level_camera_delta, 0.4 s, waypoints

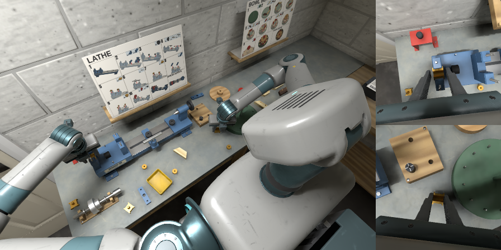R 177 905 611, -2 97 26, 100 0 7, 31. L -409 774 373, -15 96 22, 82 0 57, 45. Base. Camera 926, 1 82 58, 100 -1 0

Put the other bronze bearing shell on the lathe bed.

R477425486500497500490 L501465498500500500505 B500500500
